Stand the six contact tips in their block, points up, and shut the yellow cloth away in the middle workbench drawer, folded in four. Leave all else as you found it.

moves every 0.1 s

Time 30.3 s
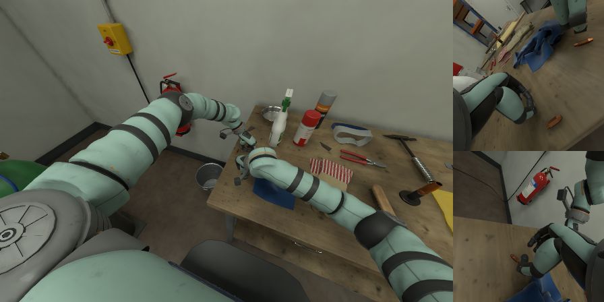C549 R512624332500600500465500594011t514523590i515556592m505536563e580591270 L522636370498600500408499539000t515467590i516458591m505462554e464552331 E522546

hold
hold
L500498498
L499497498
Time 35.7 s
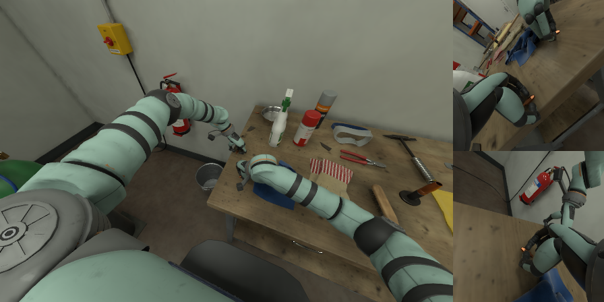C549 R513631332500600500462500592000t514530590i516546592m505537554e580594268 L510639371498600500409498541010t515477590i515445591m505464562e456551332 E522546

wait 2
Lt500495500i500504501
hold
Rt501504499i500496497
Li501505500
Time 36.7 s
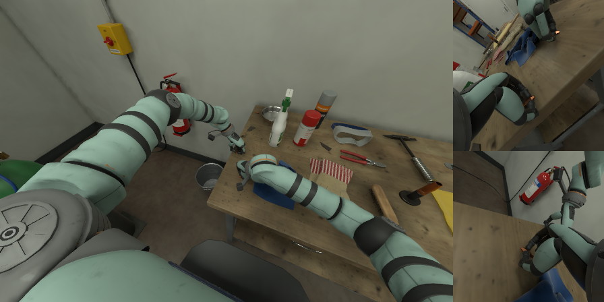C549 R513631332500600500462500592000t515530590i516546591m505537554e580594268 L510639371498600500409498541000t515471590i516453591m505464562e456551332 E522546

Lt500500499i500501499m500500499
Li500500499m500500498
Lt500498499i500502499m500500497
L500498498i500502500
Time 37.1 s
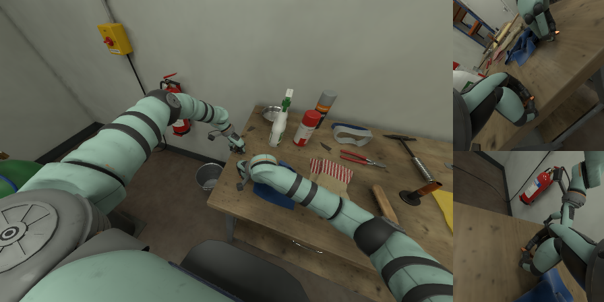C549 R513631332500600500462500592000t515530590i516546591m505537554e580594268 L510639371498600500409498541000t515471590i516453590m505464560e456551332 E522546

L499496498m500500498
L499494499m500500498
L499492499m500499498
L500491498t500498500
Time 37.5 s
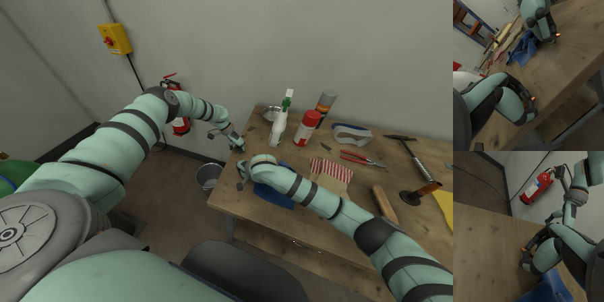C549 R513631332500600500462500592000t515530590i516546591m505537554e580594268 L509637371498600500409498541000t515471590i516454591m505463557e455550332 E522546

L501491498
L501492498i500502500
L500494498
L500496498
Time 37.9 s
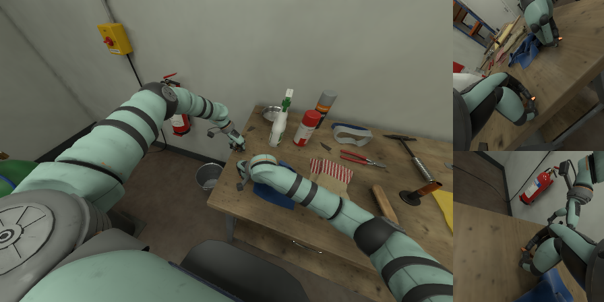C549 R513631332500600500462500592000t515530590i516546591m505537554e580594268 L510635371498600500409498541000t515470590i516454592m505463557e455547333 E522546

L500497498i500503499
hold
hold
hold
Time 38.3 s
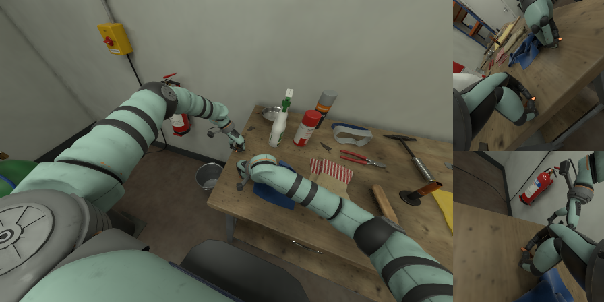C549 R513631332500600500462500592000t515530590i516546591m505537554e580594268 L510635371498600500409498541000t515470590i516454592m505463557e455547332 E522546

Le509499499
Le514496498
Le515496498
R501495497500500501500 L502496497499499499500
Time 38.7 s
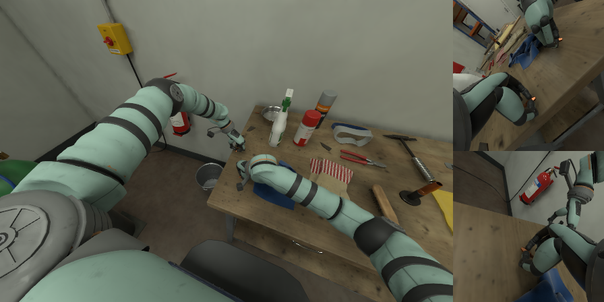C549 R513631331500600500462500592000t515530590i516546591m505537554e580594268 L510634371498600500409499541000t515470590i516454592m505463557e459544332 E522546

R503487496500501502500 L505490496497496498500
R505478496501502503500 L509482494495493496500e500490500
R509471496501504504500 L512476491493490495500
R513468495501505505500 L513474491492488494500
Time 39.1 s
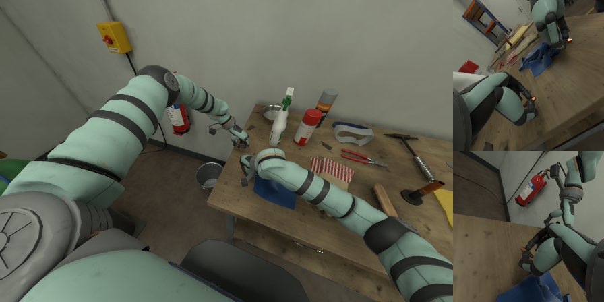C549 R516620330494600502466496594000t515530590i516546591m505537554e584592267 L514626368505599491405508529000t515470590i516454592m505463557e458538331 E522546

R519470493502506507500 L511477492492488493500
R524478492503508509500 L508484491491488493500
R527486491503509509500 L504489492491487493500e481502502
R528491491502509509500 L501493493492488493500
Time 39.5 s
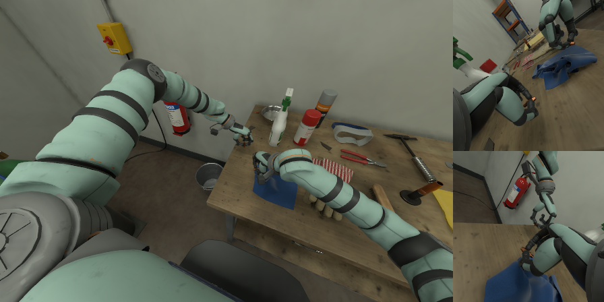C549 R526613327482598508479489597000t515530590i516546591m505537554e594593260 L517621365518596481402520508000t515470590i516454592m505463557e451535332 E522546

R528493490502508510500 L500494493492488493500
R529494489503508510500 L501495493491487493500
R530493489503509509500 L501493493491488492500
R530493490503509509500 L501493492492488492500
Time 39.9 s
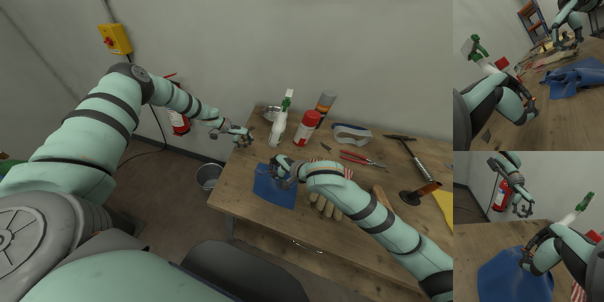C549 R539611322469594515494482598000t515530590i516546591m505537554e603596247 L518619362533591473406530486000t515470590i516454592m505463557e443537332 E522546

R529492491503509510500 L501493492492488493500
R528492490503509510500 L500494491491488493500
R526494489503509509500 L501494491491488493500
R522495490502509509500 L501495491492488493500
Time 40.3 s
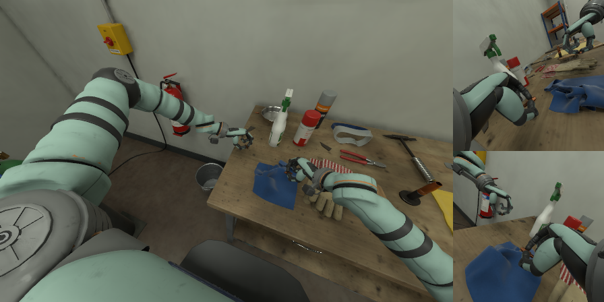C549 R551608318458587524511478597000t515530590i516545591m505537554e610598233 L519616359548582469414536464000t515470590i516455592m505463557e434539332 E522546

R517496493502508510500 L500495491492487493500
R513497495503508510500 L500494491491487493500
R511498497503509509500 L500494492491488492500
R510499497503509509500 L501494491492488492500
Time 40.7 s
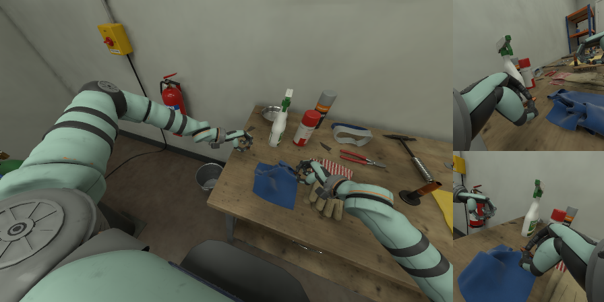C549 R557608317449579534527478594000t515530590i516545591m505537554e610601224 L519614355562572470427539443000t515470590i516455592m505463557e424545330 E522546

R509500496503509510500 L501494491492488493500
R509500496503509510500 L501495491492488493500e480524492
R510500496503509509500 L500496491492488493500e483523492
R510500497503509509500 L499497491492488492500e487519493
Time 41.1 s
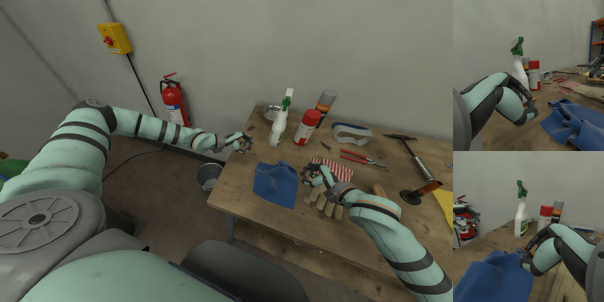C549 R561607315443569544542479588000t515530591i516545591m505537554e606606216 L519612351574562474443537426000t515470590i516455592m505463557e415554326 E522546

R509500497503509509500 L499497492492488492500e492513495
R509501496503509510500 L499499493491487493500
R509500496503509510500 L499499493491487493500
R509500497503509509500 L499499493492488493500e502503500
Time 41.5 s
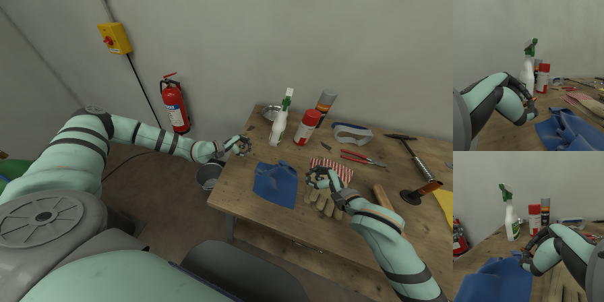C549 R565608314440558555557483580000t515530591i516545591m505537554e600611209 L519612349585550482463531413000t515470590i516455592m505463557e412558325 E522546

R508500497503509509500 L499499493492488493500e504503501
R507500496503509510500 L499498493491487493500
R508500496503509510500 L499499493491487493500
R508500496503509509500 L499499493492488493500
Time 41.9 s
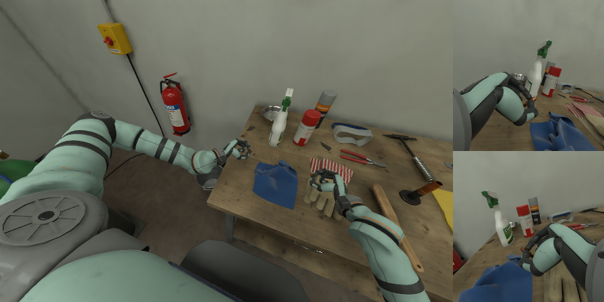C549 R568609314440546565569489571000t515530591i516545591m505537554e592616204 L519612346592539493484522404000t515470590i516455592m505463557e413561325 E522546

R508500496503509509500 L499499492492488493500
R508500497503509509500 L499499492492487493500
R508500497503509510500 L499499493492487493500
R508500497503509510500 L499499493492488494500
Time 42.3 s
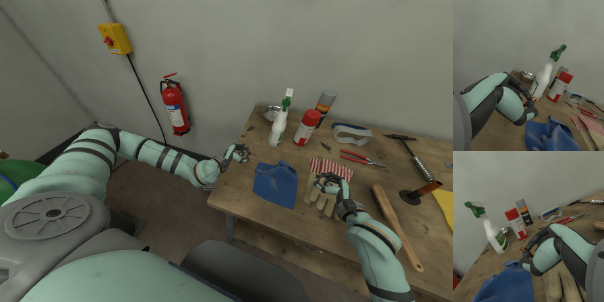C549 R571609313444535575579498561000t515530591i516545591m505537554e582621200 L519612344595529507504509401000t515470590i516455592m505463557e413569323 E522546

R508500497503509509500 L498499493492488494500
R508500497503509509500 L499498493492488493500
R508500497503509509500 L500498492492487493500
R507500496503509509500t499504498 L500499493493488494500
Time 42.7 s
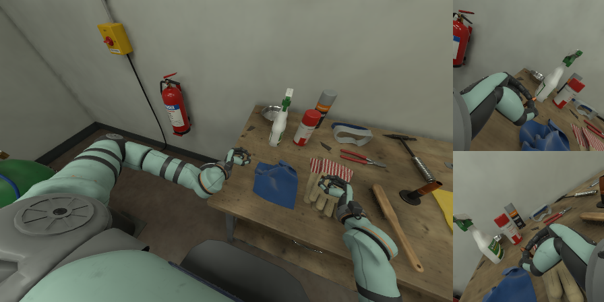C549 R575609312450523584587507549000t515530591i516545591m505537554e571624199 L518612341595522522523495403000t515470590i516455592m505463557e415577321 E522546

R505499497502507507500 L500498495495492495500
R503499498501504504500 L500498496497495497500t501497500
hold
L500499499500499499500i500502498
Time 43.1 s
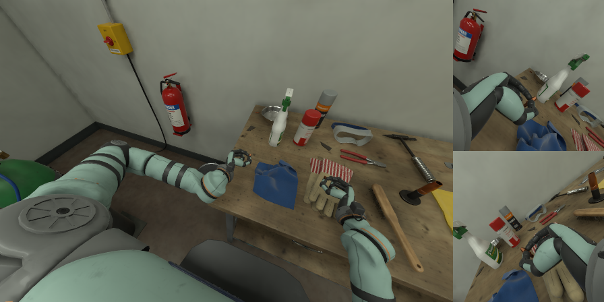C549 R576609312454520586589511545000t514530590i516545591m505537554e566625199 L518611340594519527529490405000t515470591i516455592m505463557e416582319 E522546

Lt500498499i501503498
L500499499500500500500
hold
hold
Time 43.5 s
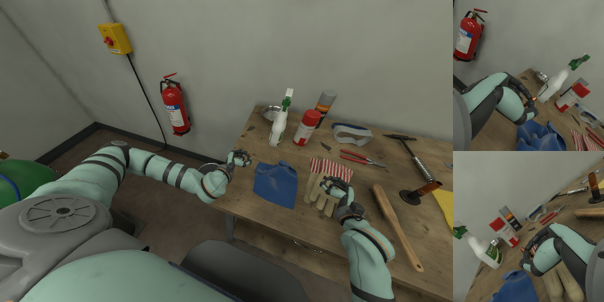C549 R576609312454520586589511545000t514531590i516545591m505537554e565625199 L518611340594519527530490405000t515470591i516455591m505463557e416582319 E522546

hold
hold
R499501500t501503499i501497499 L500501499
R499504500t500502499i500498499m500500501 L501504499i500502499m500500501
R500506499m500500502 L501507499t500499499i500501499
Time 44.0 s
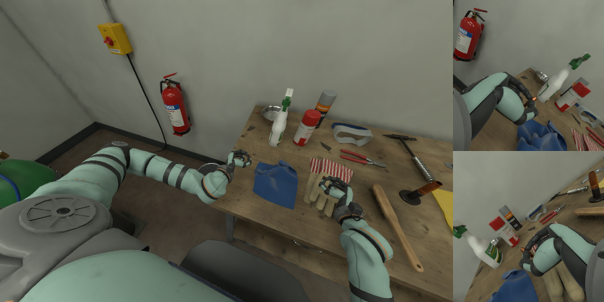C549 R576611312454520586589511545000t514531590i516545591m505537554e565625199 L519613340594519527530490405000t515470591i516455591m505463557e417583319 E522546

R501507499t500501499i500499499m500499503 L500508499
R501508498i500499500m500499503 L500507499i500501500m500500501
R501508498m500500503 L499507499m500500502
R500506499 L499506499
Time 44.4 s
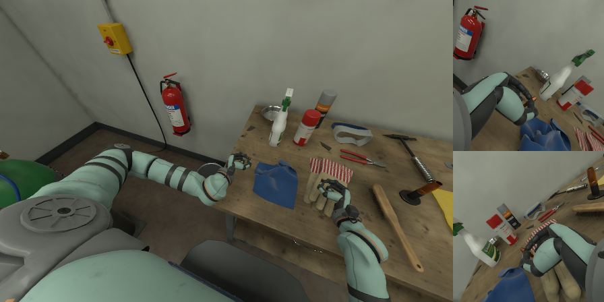C549 R576615312454520586589511545000t514530590i516546592m505536557e565625197 L519617340594519527530490405000t515470590i516455592m505463559e417585318 E522546

R499503500t500501500m500500502 L500504499t500499500
hold
R500499499
Rm500500501
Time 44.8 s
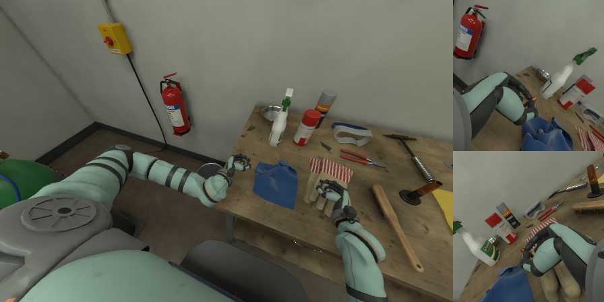C549 R576616312454520586589511545000t514530590i516546592m506536559e565625197 L519618340594519527530490405000t515470591i516455592m505463560e417585318 E522546

hold
hold
Rt501500500 Lm500500501
Rm500500501 L499499499
hold
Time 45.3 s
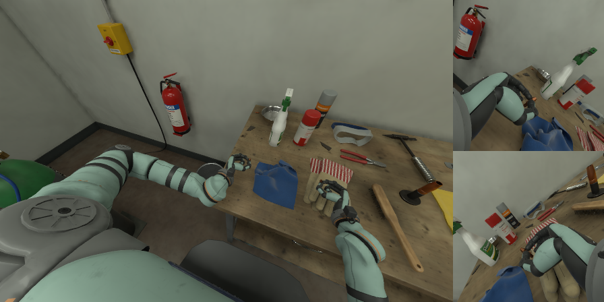C549 R576616312454520586589511545000t514530591i516545592m506536560e565625197 L519618340594519527530490405000t515470591i516455592m506463560e417585318 E522546

L499498499
Rt500501500
hold
hold
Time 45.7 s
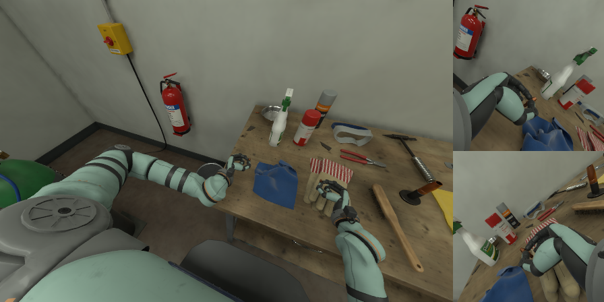C549 R576616312454520586589511545000t514530591i516545592m506536560e565625197 L518618340594519527530490405000t515470591i516455592m506463560e417585318 E522546

B500499500
B500496500
Rt500501499 B500491500
B500486500
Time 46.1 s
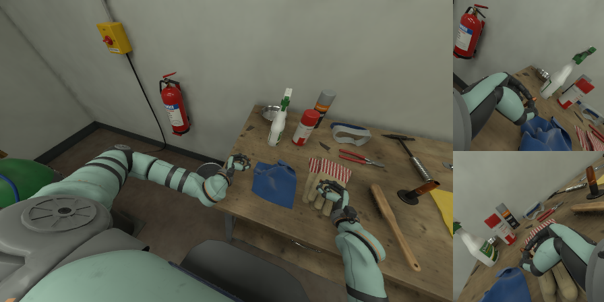C549 R576616312454520586589511545000t514530591i516545592m506536560e565625197 L519618340594519527530490405000t515470591i516455592m506463560e418585318 E522546

B499482500
B499477500
B500472500
B500468500
